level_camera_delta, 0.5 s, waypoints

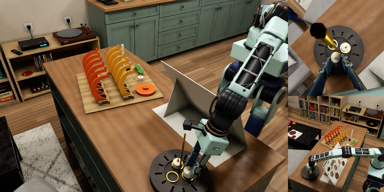R 164 645 484, -27 96 -2, -7 1 100, 33. Base. Camera 716, 0 58 82, 100 0 0

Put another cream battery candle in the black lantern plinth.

R501508499501500501468 B500500500
